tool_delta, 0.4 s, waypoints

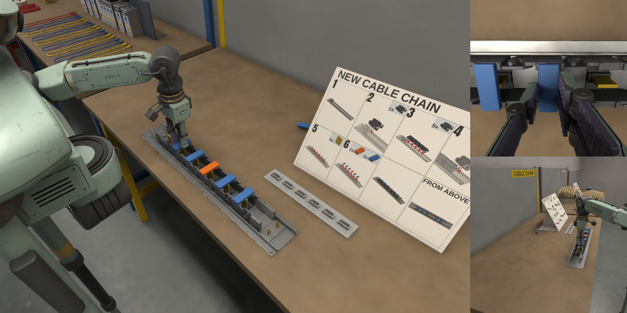R -184 574 710, 0 100 0, -66 0 75, 21. Base. Camera 643, -2 67 74, 100 4 0

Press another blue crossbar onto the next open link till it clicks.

R500500511500500500479
